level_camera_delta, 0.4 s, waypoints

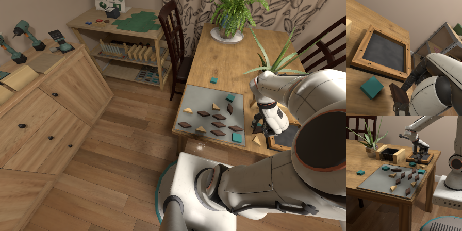R 463 582 275, -2 100 0, 82 2 -58, 14, tips 22 43 176, 22 92 178, 9 64 89, -14 61 79, -31 59 73. Base. Camera 668, 0 85 52, 100 0 0

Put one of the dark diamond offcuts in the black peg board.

R621501466502469497486t502516496i502483495m500500500r499500500l501500500 B500500500
